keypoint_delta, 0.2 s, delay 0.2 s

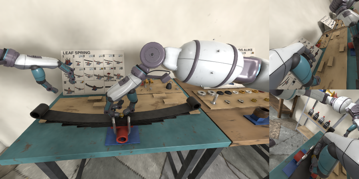R -56 302 304, -7 100 -2, -94 -7 -33, 3, tips 24 40 133, 27 73 135, 8 54 91. L -335 231 428, 19 97 18, -69 26 -68, 57, tips 21 -19 153, 30 -97 155, 6 -96 155. Base. Head -4 31. Camera 401, 0 52 86, 100 0 0

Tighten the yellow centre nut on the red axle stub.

R501500500496500498504501503t500505498i500495498m501500495 L500500500503499503497501497t500500500i500500500m500500500 B500500500
